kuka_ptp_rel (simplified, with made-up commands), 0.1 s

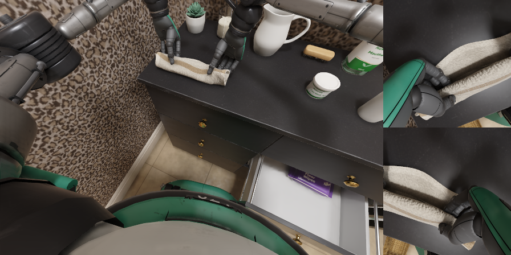R joints 96 14 -93 66 101 -77 77, 525 59 889, -60 44 -66, 66 -19 -73, 6, tips 16 37 123, 21 59 125, 4 58 124, -12 59 122, -28 59 110. L joints 84 33 -71 58 87 -97 25, 553 204 884, -73 -15 -67, -69 11 72, 6, tips 16 -38 123, 21 -59 125, 4 -60 125, -12 -63 120, -27 -57 109. Torso joints 221. Base. Head 14 55. Camera 132 17 1249, 42 14 -89, 24 -97 -4

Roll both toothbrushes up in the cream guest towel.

R: PTP_REL {A1 -0.25, A2 -0.37, A3 0.31, A4 -1.22, A5 0.77, A6 -0.78, A7 -0.54}
R: GRIP(0.0)
L: PTP_REL {A1 0.34, A2 -0.98, A3 -0.19, A4 -1.68, A5 0.06, A6 -0.88, A7 -0.44}
L: GRIP(0.4)
